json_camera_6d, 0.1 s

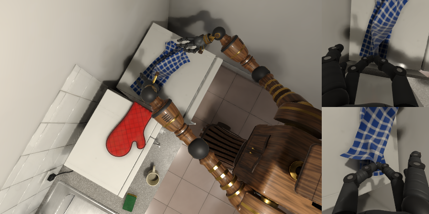R 167 -376 1305, -73 23 64, -67 -39 -63, 0, tips 0 -5 143, 23 85 143, 0 5 148, -23 77 145. L -54 -130 1130, 0 -32 95, 88 46 15, 0, tips 0 4 144, 23 -77 145, 0 -6 148, -23 -78 145. Camera 1385, 0 -8 -100
{"right": {"position": [0.167, -0.376, 1.305], "rotation": [-0.113, 0.891, -0.439, -0.673, -0.394, -0.626], "gripper": 0.000, "thumb": [0.000, -0.005, 0.143], "index": [0.023, 0.085, 0.143], "middle": [0.000, 0.005, 0.148], "ring": [-0.023, 0.077, 0.145]}, "left": {"position": [-0.054, -0.130, 1.130], "rotation": [0.483, -0.830, -0.278, 0.876, 0.459, 0.150], "gripper": 0.000, "thumb": [0.000, 0.004, 0.144], "index": [0.023, -0.077, 0.145], "middle": [0.000, -0.006, 0.148], "ring": [-0.023, -0.078, 0.145]}}

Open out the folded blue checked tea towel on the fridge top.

{"right": {"position": [0.202, -0.353, 1.318], "rotation": [0.019, 0.906, -0.424, -0.727, -0.278, -0.628], "gripper": 0.000, "thumb": [0.000, 0.023, 0.125], "index": [0.023, 0.089, 0.140], "middle": [0.000, -0.042, 0.108], "ring": [-0.023, 0.077, 0.145]}, "left": {"position": [-0.036, -0.122, 1.143], "rotation": [0.483, -0.832, -0.272, 0.873, 0.482, 0.074], "gripper": 0.000, "thumb": [0.000, -0.025, 0.123], "index": [0.023, -0.078, 0.145], "middle": [0.000, 0.041, 0.108], "ring": [-0.023, -0.078, 0.145]}}
